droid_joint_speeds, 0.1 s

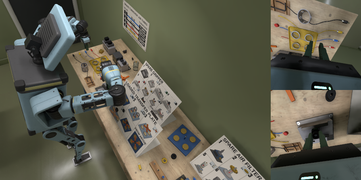R joints 107 21 -102 104 -89 79 83, 413 -45 86, 0 0 -100, 0 -100 0, 21. L joints 97 68 -74 116 92 -100 49, 403 342 173, 1 0 -100, -1 100 0, 21. Torso joints 494. Base. Camera 81 -879 1170, 36 50 -79, 86 -51 6

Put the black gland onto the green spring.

[-0.03, -0.01, -0.02, -0.03, -0.03, -0.02, -0.02, 0.88, 0.00, 0.00, 0.00, 0.00, 0.00, 0.00, 0.00, 0.81, 0.000, 0.000, 0.000, 0.00]
